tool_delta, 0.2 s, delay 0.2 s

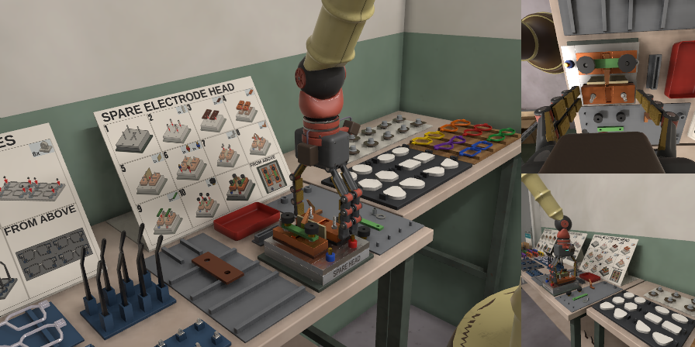R 95 455 853, 1 100 -1, -67 1 74, 111. Base. Camera 1342, -2 38 92, 100 5 0

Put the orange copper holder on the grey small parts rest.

R500500500500500500481 B500500500
